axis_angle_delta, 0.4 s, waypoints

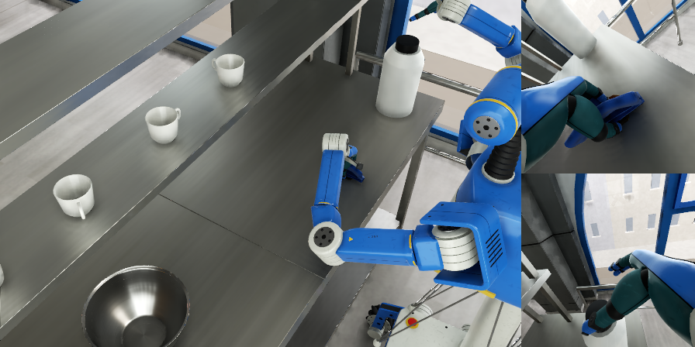R 416 -548 418, 71 -28 -64, -37 -93 0, 96, tips 15 -13 123, 21 106 124, 4 106 125. L 480 -138 14, 0 0 -100, 0 100 0, 26, tips 15 -26 124, 21 -66 125, 4 -69 125. Camera 116 1158 1286, 34 -63 -70, -88 -47 0

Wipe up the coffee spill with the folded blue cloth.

right position: 0.1 -0.1 -0.1; thumb: 0.0 0.0 0.0; index: 0.0 0.0 -0.1; middle: 0.0 -0.1 0.0
left position: 0.0 -2.1 -0.3; rotation: 0.60 -0.73 0.33 0.1; gripper: 1.1; thumb: 0.2 -2.9 -1.0; index: 0.0 2.0 -0.7; middle: 0.0 1.0 -0.3
